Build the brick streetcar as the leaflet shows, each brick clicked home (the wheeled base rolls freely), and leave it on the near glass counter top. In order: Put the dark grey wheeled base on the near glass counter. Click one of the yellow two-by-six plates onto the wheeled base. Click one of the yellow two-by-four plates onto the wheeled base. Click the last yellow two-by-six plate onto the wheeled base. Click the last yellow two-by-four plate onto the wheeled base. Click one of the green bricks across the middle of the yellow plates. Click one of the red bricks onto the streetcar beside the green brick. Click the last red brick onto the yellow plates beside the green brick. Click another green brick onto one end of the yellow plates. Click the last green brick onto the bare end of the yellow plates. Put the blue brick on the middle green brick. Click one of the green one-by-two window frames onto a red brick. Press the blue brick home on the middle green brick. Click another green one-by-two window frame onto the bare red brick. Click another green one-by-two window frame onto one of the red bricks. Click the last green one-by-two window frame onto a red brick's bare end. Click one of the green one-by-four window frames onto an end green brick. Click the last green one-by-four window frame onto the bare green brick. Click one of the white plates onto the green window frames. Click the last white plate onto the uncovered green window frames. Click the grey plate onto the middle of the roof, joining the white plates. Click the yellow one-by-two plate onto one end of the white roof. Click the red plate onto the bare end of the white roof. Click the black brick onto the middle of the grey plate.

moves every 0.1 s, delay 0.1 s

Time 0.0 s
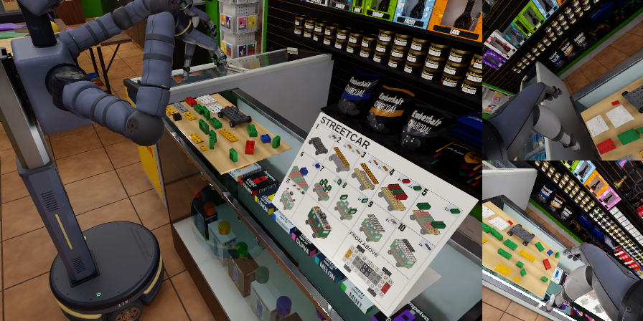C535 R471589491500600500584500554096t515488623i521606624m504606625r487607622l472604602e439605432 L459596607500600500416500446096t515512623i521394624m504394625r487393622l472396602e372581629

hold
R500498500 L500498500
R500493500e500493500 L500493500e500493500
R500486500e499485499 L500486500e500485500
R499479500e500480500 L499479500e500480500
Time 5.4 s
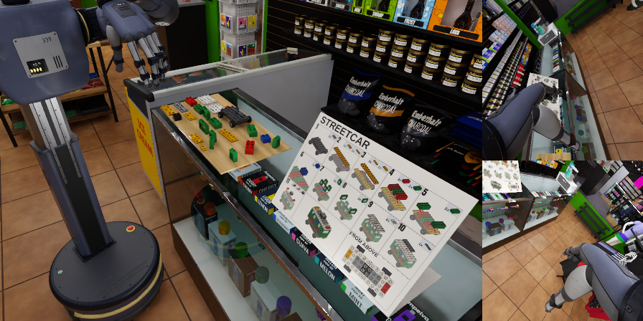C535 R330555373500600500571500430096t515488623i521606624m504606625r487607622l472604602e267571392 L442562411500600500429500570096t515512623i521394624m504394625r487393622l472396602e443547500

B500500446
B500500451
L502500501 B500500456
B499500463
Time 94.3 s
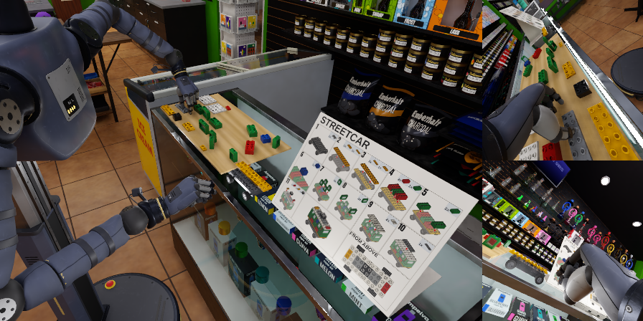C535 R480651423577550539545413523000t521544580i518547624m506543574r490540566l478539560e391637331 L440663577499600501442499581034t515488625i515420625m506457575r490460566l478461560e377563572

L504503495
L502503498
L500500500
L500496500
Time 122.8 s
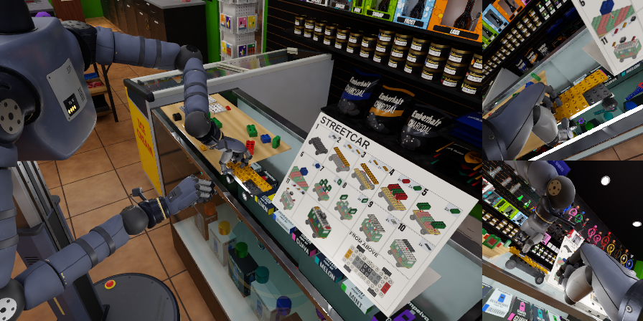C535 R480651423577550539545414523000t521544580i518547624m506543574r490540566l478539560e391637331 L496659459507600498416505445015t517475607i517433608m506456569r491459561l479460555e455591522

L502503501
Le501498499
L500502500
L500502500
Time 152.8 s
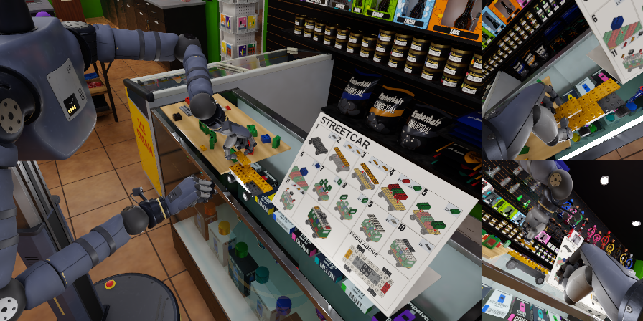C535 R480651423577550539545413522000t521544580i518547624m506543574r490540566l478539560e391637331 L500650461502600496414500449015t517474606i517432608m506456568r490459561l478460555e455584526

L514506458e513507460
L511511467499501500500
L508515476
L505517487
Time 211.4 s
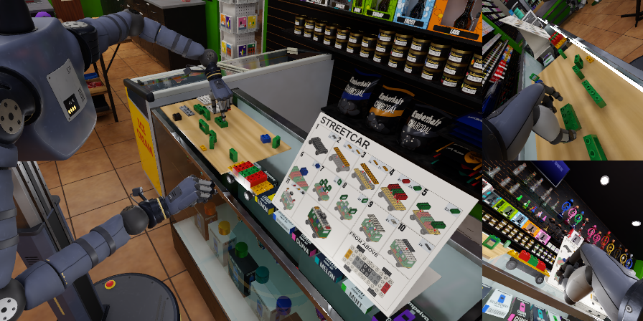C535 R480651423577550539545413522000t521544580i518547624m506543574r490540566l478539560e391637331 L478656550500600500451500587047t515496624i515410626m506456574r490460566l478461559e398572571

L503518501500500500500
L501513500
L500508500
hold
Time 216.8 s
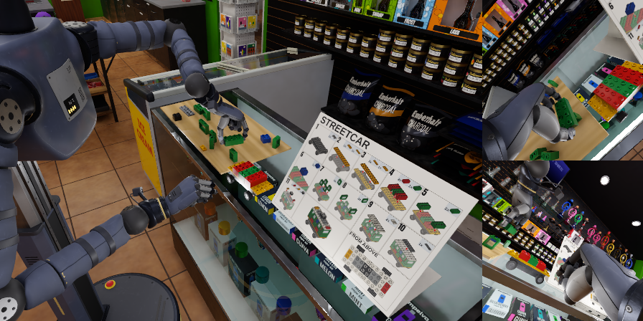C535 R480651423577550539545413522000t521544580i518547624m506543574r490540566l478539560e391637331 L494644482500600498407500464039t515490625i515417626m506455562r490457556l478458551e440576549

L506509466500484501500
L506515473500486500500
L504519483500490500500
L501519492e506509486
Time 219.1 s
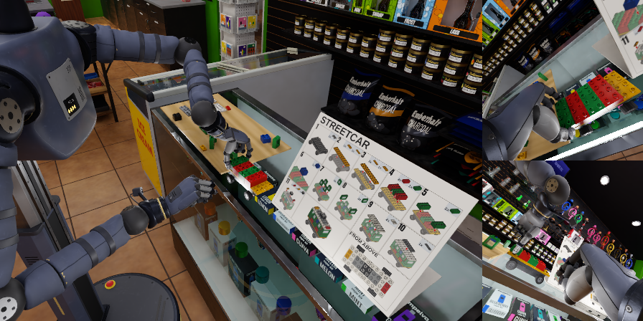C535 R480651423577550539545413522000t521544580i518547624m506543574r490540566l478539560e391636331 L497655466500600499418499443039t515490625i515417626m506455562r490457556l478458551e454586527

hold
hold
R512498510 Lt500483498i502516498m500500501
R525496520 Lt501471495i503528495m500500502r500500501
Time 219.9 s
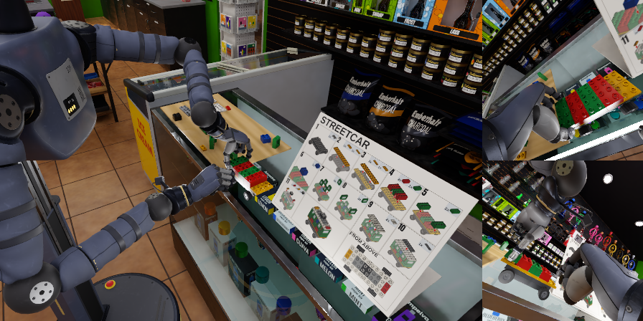C535 R496650435578550539545413522000t521544580i518547624m506543574r490540566l478539560e400642343 L497656466500600499418500443038t514489624i516417625m506455564r490457557l478458551e454586527

R527501520
R521502516
R512506509
R504510503
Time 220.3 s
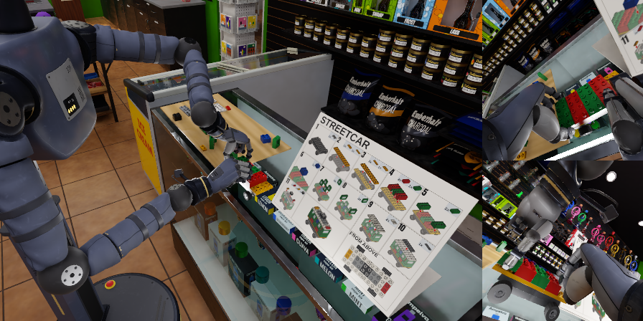C535 R507650443578550539544413523000t521544580i518547624m506543574r490540566l478539560e409644354 L497656466500600499418500443037t514489624i516417625m506455563r489457556l478458551e454586527

R500511500 L500501500
R500509499
R500508500 L500502500
R500508500 L500504501
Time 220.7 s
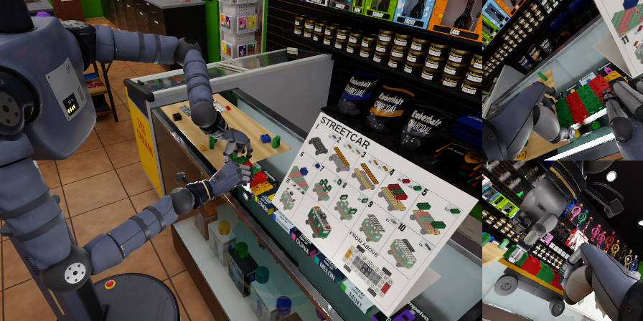C535 R507654443578550539544413522000t521544580i518549625m506543574r490540566l478539560e410644355 L497656466500600499418500443037t514489624i516417625m506455563r489457556l478458551e454586527

Ri500498499 L500506501t505462490i503538490
L500509501
Ri500496499 L500511501
Ri500496499 L500513502
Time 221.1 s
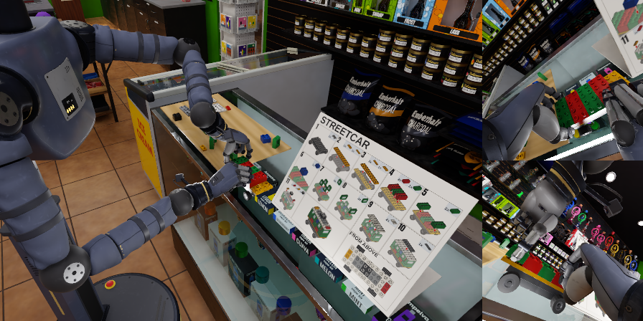C535 R506654443578549539544413522000t521544580i517552626m506543574r490540566l478539560e410644355 L497656466501600499418500443037t514489624i516417625m506455563r489457556l478458551e454587527

L500516502
Ri500494498 L499517503t504461490
Ri501493498 L499515502
Ri501492498
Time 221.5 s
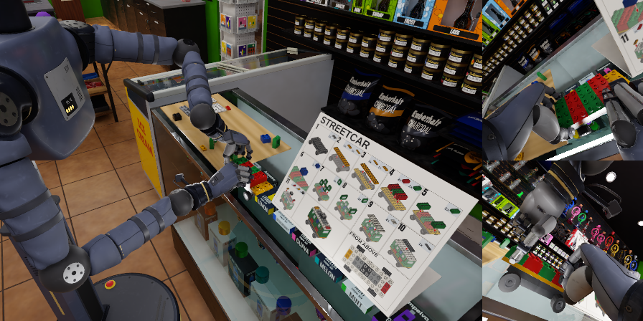C535 R506654443578549539544413522000t521544580i516552626m506543574r490540566l478539560e410644355 L497657466502600499418501443038t514489624i515417625m506455563r489457556l478458551e454588527

R504505500 L499511502
Ri501491497 L500504501
Ri501492497 L501499500
R503505500 L501498500
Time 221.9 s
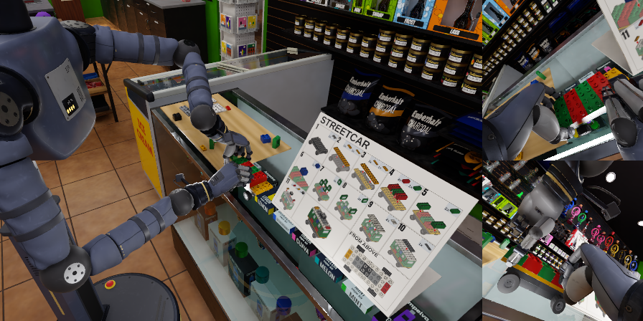C535 R506654443578549539544413522000t521544580i517551625m506543574r490540566l478539560e410644355 L497658467501600499418500443037t515489624i515417625m506455563r489457556l478458551e454588527

R503501500i501491497 L501498500500500500500
R502497499i501494498
R501492499i501494498
R500488500i501495498
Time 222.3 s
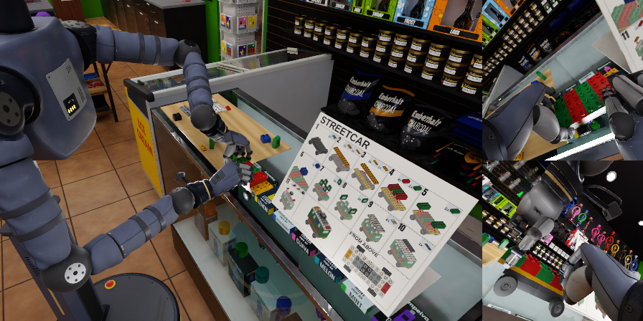C535 R507653443578550539544413523000t521544580i518545624m506543574r490540566l478539560e410644355 L497658467501600499418500443037t515489624i515418625m506455563r489457556l478458551e454588527

R499488500i500498499e502499497
R498492499i500502501 L500499500
R491495493i499505502
R482498487i499505502
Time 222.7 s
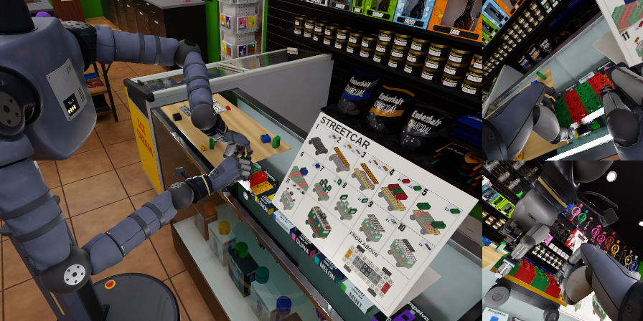C535 R506649443577550539545413523000t521544580i518544623m506543574r490540566l478539560e411644354 L497658467500600499418500443037t515489624i515418625m506455563r489457556l478458551e454588527

R474500482
R471501479
R470503477
R471504477
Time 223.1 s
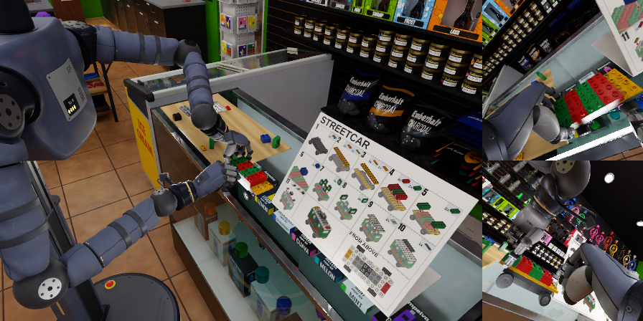C535 R495649435577550539545414523000t521544580i517548625m506543574r490540566l478539560e402643346 L497658466500600499418500443037t515489624i515418625m506455563r489457556l478458551e454588527

R473504479
R477504482
R481504485
R485504489
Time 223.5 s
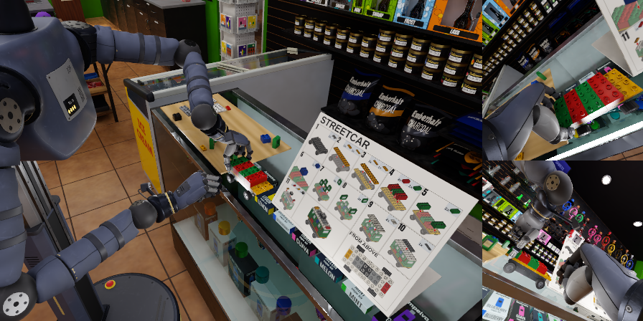C535 R484650426577550539545413523000t521544580i517548625m506543574r490540566l478539560e393640336 L497658466500600499418500443037t515489624i515418625m506455563r489457556l478458551e454588527

R492503493
hold
hold
hold
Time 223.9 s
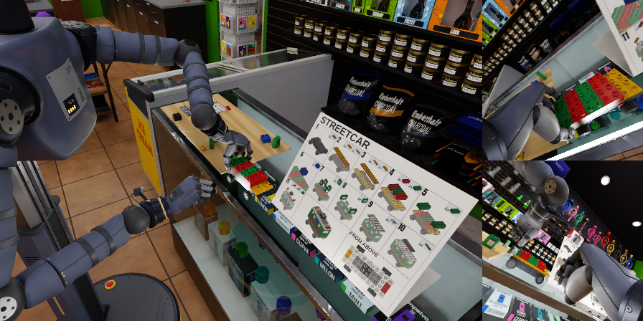C535 R481651424577550539545413523000t521544580i517548625m506543574r490540566l478539560e390638332 L497658466500600499418500443037t515489624i515418625m506455563r489457556l478458551e454588527

hold
Lt502470494i503529494
Lt501490499i501510499
Lt500501500i500499500
Lt500502500i500498500
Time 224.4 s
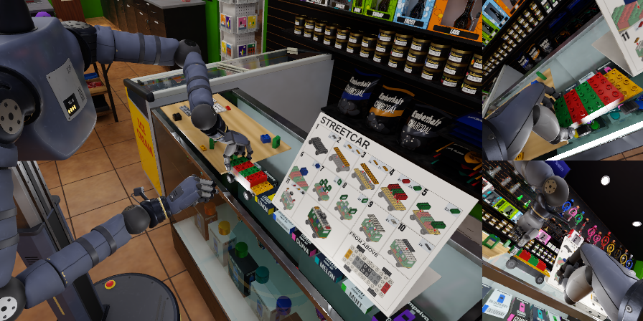C535 R481651424577550539545413523000t521544580i517548625m506543574r490540566l478539560e390638333 L498658467500600499418500443038t515489624i516417625m506455563r489457556l478458551e454588527

Lt500503500i500497500
Lt500503500i500497500
Lt500508500i499492500m500501505r500502504l501502502
Lt500505500i499495500m500500506r500501503l500501503
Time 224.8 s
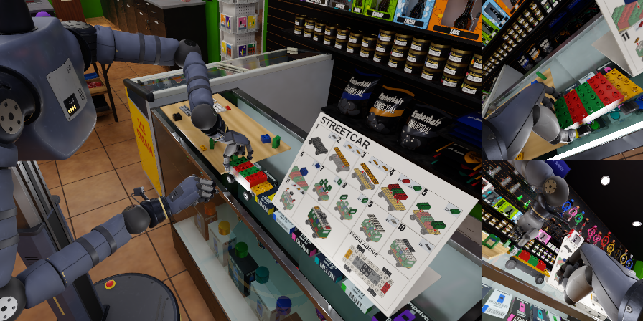C535 R481651424577550539545413523000t521544580i517548625m506543574r490540566l478539560e390638333 L498658466500600499418500443044t515493624i516413625m506455563r489457556l478458551e454588527

Li500499500m500500506r500502507l501502506
Lt500499500m500500506l500501504
Li500501500m500501505r500500504l500500503
L500498500r500500502l500500502
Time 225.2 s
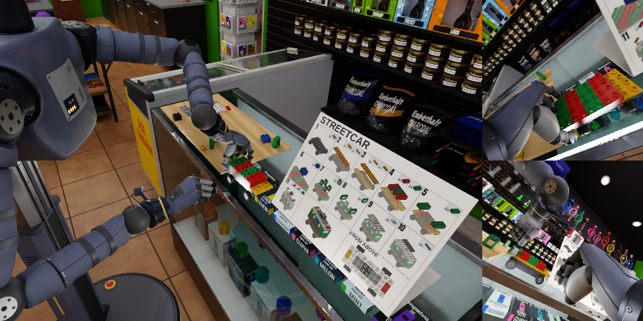C535 R481651424577550539545413523000t521544580i517548625m506543574r490540566l478539560e390638333 L498658466500600499418500443050t515498624i515409625m506456571r490460563l479461557e454588527

L500496500r500500502e501495501
L500493500e502493500
L499489500l501500501
L499482500
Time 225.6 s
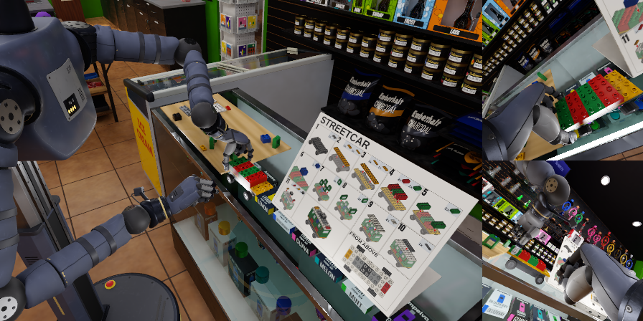C535 R481651424577550539545413523000t521544580i517548625m506543574r490540566l478539560e390638333 L498656466501600499418500443049t515497624i515410625m506457574r490460565l478461559e455586527

L499477501500501500500
L497480509500503500500
L493486520500506500500
L488492531500510500500e478487536
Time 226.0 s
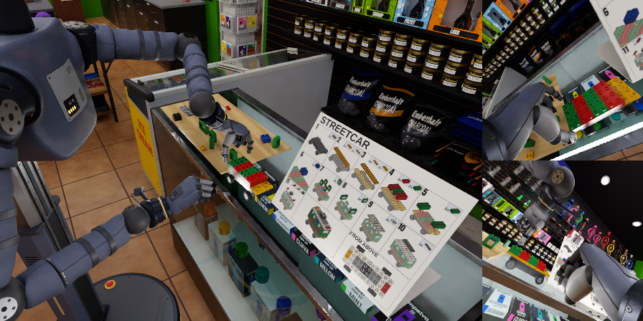C535 R481651424577550539545413523000t521544580i517548625m506543574r490540566l478539560e390638333 L497648468501600499417500444049t515497624i515410625m506457574r490460566l479461559e454582530

L484496540500513500500e469486543
L482499546500516500500
L481501548500518501500
L482501547500518500500
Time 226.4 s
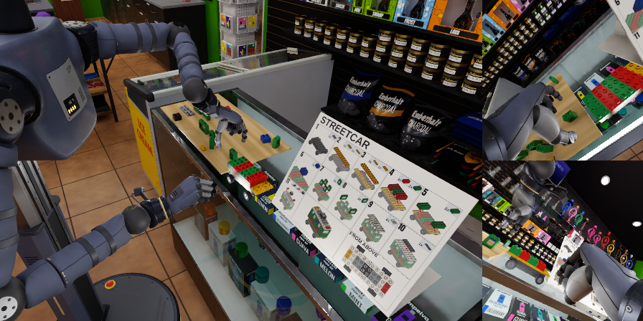C535 R481652424577550539545413523000t521544580i517548625m506543574r490540566l478539560e390637333 L491646484501600499408500461049t515497624i515410625m506457574r490460566l479461559e441577548

L483501544500518500500
L483501542500519500500
L484501541500519500500
L484501540500519500500
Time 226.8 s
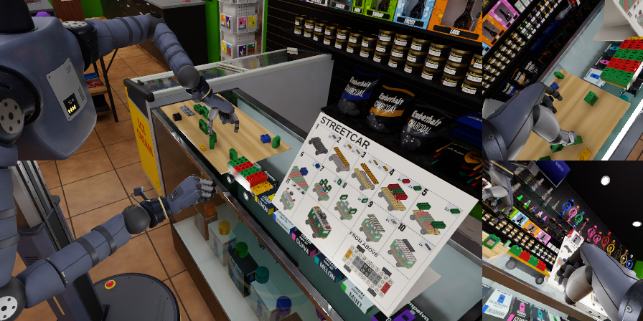C535 R481651424577550539545413523000t521544580i517548625m506543574r490540566l478539560e390637333 L484646503500600500401500487049t515497624i515410625m506457574r490460566l479461559e416574565

L485501540500519500500
L485501540500519500500
L486501539500519500500
L486501538500518500500
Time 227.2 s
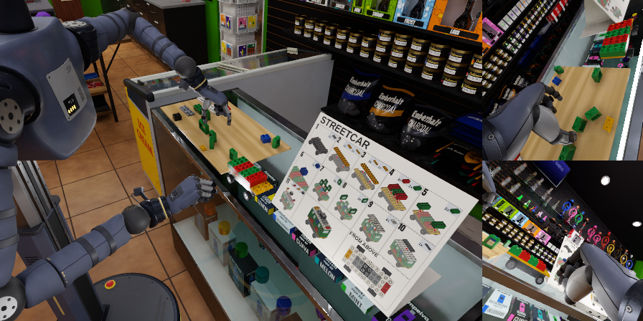C535 R481651424577550539545413523000t521544580i517548625m506543574r490540566l478539560e390637333 L477647520500600500401500515049t515497624i515410625m506457574r490460566l479461559e394571572

L486501538500518500500
L486501538500518500500
L486501538500518500500
L485501540500519500500e483502498
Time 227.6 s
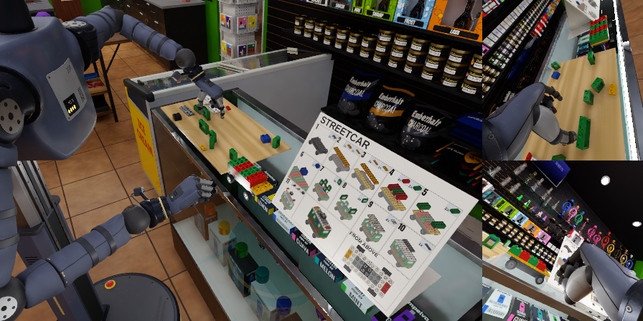C535 R481651424577550539545413523000t521544580i517548625m506543574r490540566l478539560e390637333 L471647537500600500408500540049t515497624i515410625m506457574r490460566l479461559e380569572

Re503499498 L484501542500520500500e487504499
L483501543500520500500
L483500544500519500500
L482502544500518500500
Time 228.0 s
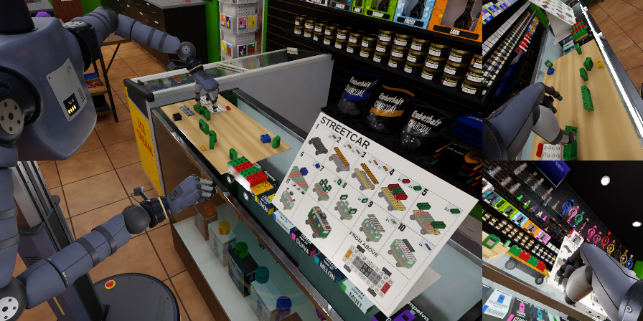C535 R481651424578550539545413523000t521544580i517548625m506543574r490540566l478539560e391637332 L464647555500600500423500564049t515497624i515410625m506457574r490460566l479461559e374570572

L484501543500516500500
L486502538501513500500
L488503531501511500500
L491505524500508500500
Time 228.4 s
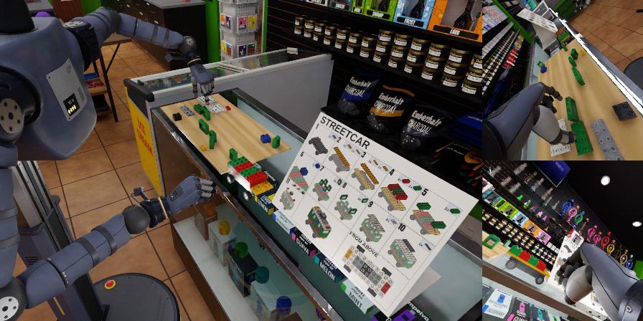C535 R481651424577550539545413523000t521544580i517548625m506543574r490540566l478539560e391637332 L457648573500600500440501580049t515497624i515410625m506457574r490460566l479461559e376570572

L494506517500505501500
L496504509501503501500
hold
hold
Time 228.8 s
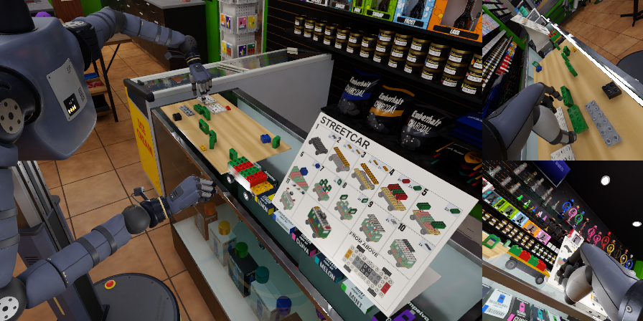C535 R481651424577550539545413523000t521544580i517548625m506543574r490540566l478539560e391637332 L454650581500600500447500585049t515497624i515410625m506457574r490460566l479461559e380570572

hold
Lt500496500i500503500
Lt500488500i500511500
Lt500487500i500513500
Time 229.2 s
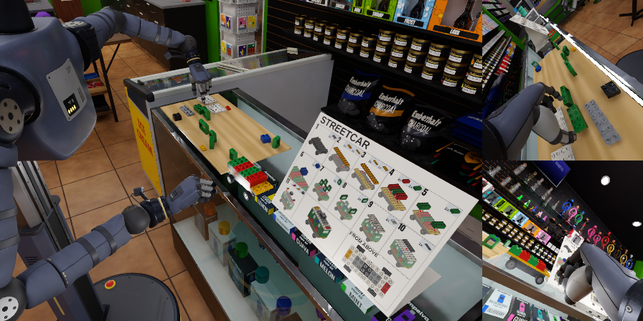C535 R481651424577550539545413523000t521544580i517548625m506543574r490540566l478539560e391637332 L454650581500600500447500585048t515496624i515410625m506457574r490460566l479461559e380570572

Lt500488500i500512500
L500500500t500490500i500512500
Lt500491500i500512500
Lt500492500i500512500
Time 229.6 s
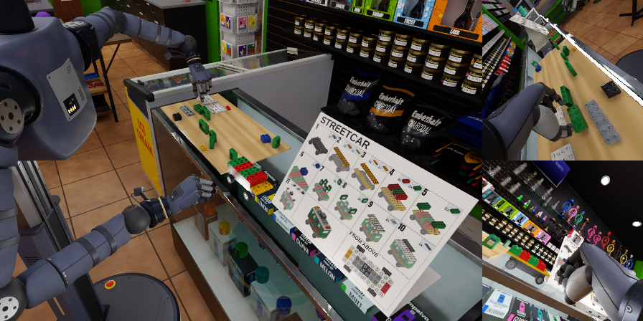C535 R481651424577550539545413523000t521544580i517548625m506543574r490540566l478539560e391637332 L454650581500600500447500585025t515481624i515426625m506457574r490460566l479461559e380570572

Lt500491500i500505500
Lt501491500i501506500
Lt501494499i501509498
Lt500501500i500502500
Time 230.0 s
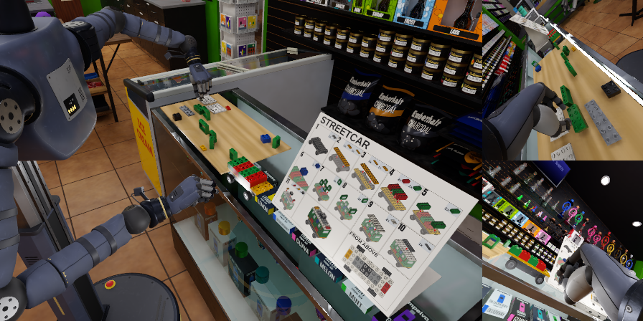C535 R481651424577550539545413523000t521544580i517548625m506543574r490540566l478539560e391637332 L454650581500600500447500585009t515470624i515437626m506457574r490460566l479461559e380570572

Lt500496499i500505499
Lt502482494i503516493m500500498r500500498l500500498
Lt500498500i500498500m500500501r500500501l500501500
Lt501495499i501504499m500500499r500500499l500500499
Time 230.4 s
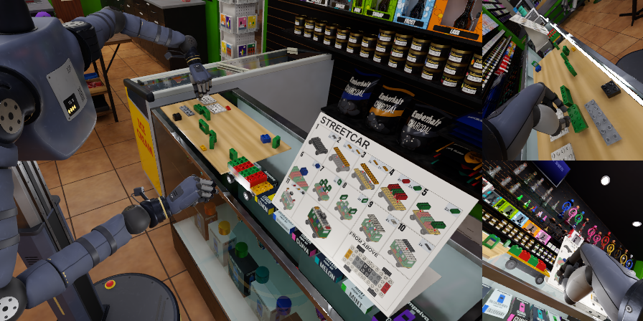C535 R481651424577550539545413523000t521544580i517548625m506543574r490540566l478539560e391637332 L454650581500600500447500585000t516463622i517447623m506457573r490460565l479461559e380570572

L497503505t499506502i498491503m500500501r500500501l500500501
L492508511i499494502
L490515514t499505502
L491520513
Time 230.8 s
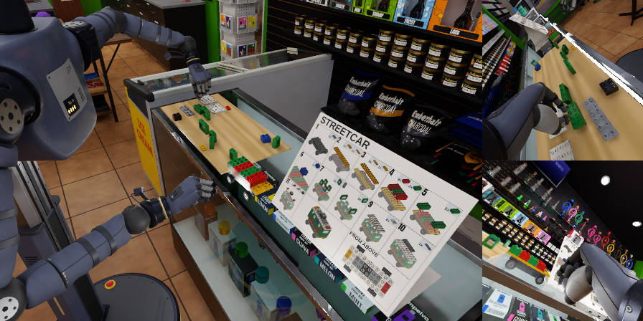C535 R481651424577550539545413523000t521544580i517548625m506543574r490540566l478539560e391637332 L453652583500600500447500585000t515465623i516442625m507457574r490460566l478461559e381570572

L494518509
L497515504
L499509501
hold
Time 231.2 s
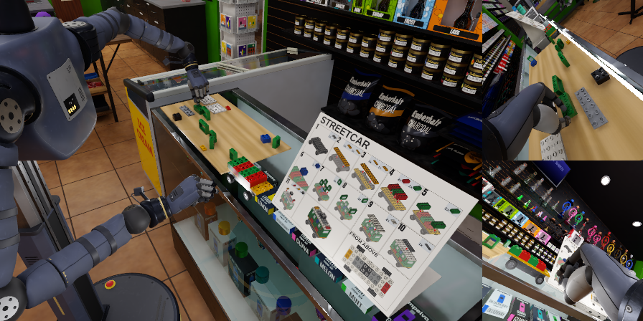C535 R481651424577550539545413523000t521544580i517548625m506543574r490540566l478539560e391637332 L450659587500600500447500585003t515467625i516440625m507457574r490460566l478461559e385571572

L497503503
L495503507
L493503510i499498501
L492503512
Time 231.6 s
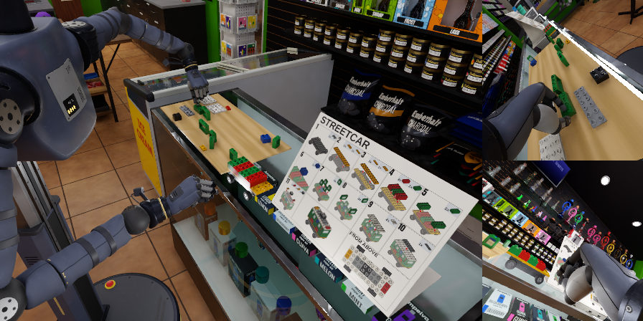C535 R481651423577550539545413523000t521544580i517548625m506543574r490540566l478539560e391637332 L450659587500600500447501585004t515467625i516438626m507457574r490460566l478461559e385571572

L492503513i500502500
L492504514i500503499
L493503512i500502499
L493504510i500503499
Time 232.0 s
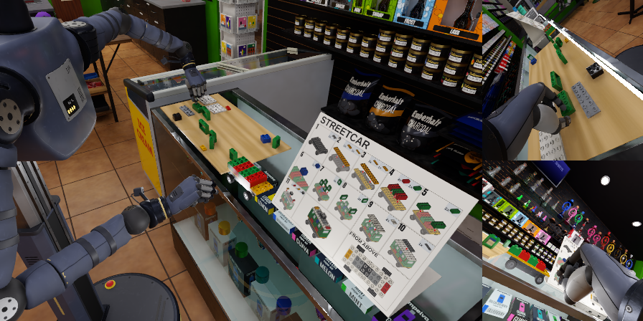C535 R481651423578550539545413523000t521544580i517548625m506543574r490540566l478539560e391637332 L447659592501600499447501585004t515467625i515438626m507457574r490460566l478461559e386571572

L495503507
hold
L498501502
L499499501
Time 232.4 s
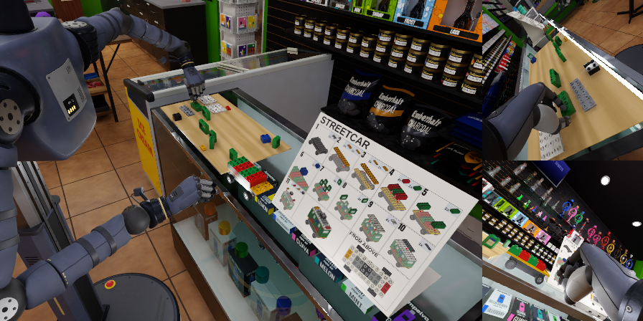C535 R481651423577550539545413523000t521544580i517548625m506543574r490540566l478539560e391637332 L445659595501600500447501585004t515467625i515439626m507457574r490460566l478461559e387572572

L499493501
L500485500
L500479500
L500478499i500499500
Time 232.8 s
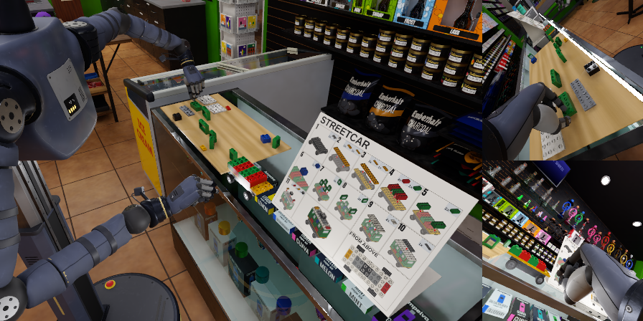C535 R481651424577550539545413523000t521544580i517548625m506543574r490540566l478539560e391637332 L445656595500600500447500585003t515467625i516441625m507457574r490460566l478461559e384571572

L499485500
L500494500
hold
hold
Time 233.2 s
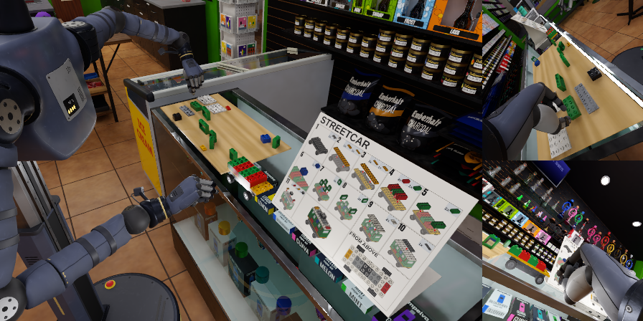C535 R481651424577550539545413523000t521544580i517548625m506543574r490540566l478539560e391637332 L445650595500600500447500585003t515467625i516440625m507457574r490460566l478461559e380570572

hold
hold
hold
L500500499
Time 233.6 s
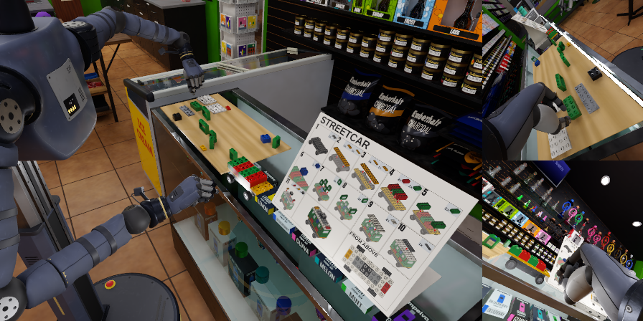C535 R481651424577550539545413523000t521544580i517548625m506543574r490540566l478539560e391637332 L445650595500600500447500585003t515467625i516440625m507457574r490460566l478461559e381570572

hold
L500500499
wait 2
L505496492t500506500i499493500
L510494484500499500500t500515500i499485500
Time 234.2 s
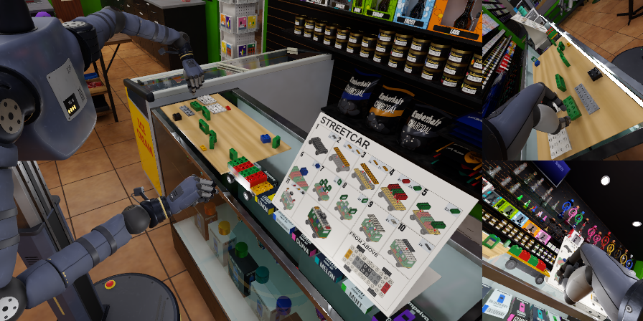C535 R481651424577550539545413523000t521544580i517548625m506543574r490540566l478539560e391637332 L445650594500600500447500585004t515467625i516440625m507457574r490460566l478461559e380570572

L511498483t500522500i499478500
L509504487t500524500i500477500
L505505492
hold
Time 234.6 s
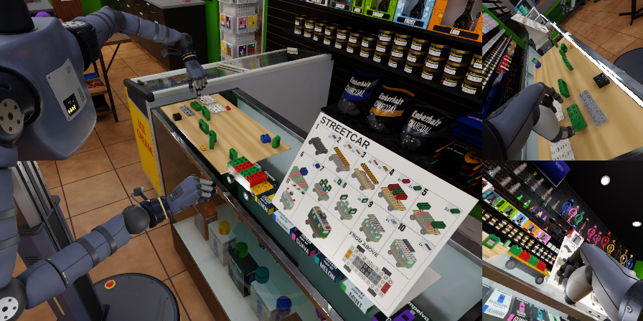C535 R481651424577550539545413523000t521544580i517548625m506543574r490540566l478539560e391637332 L449650588500600500446500584041t515492625i515414626m506457574r490460566l478461559e379570572

hold
Li500499500
L500501500
L500511500500499500500
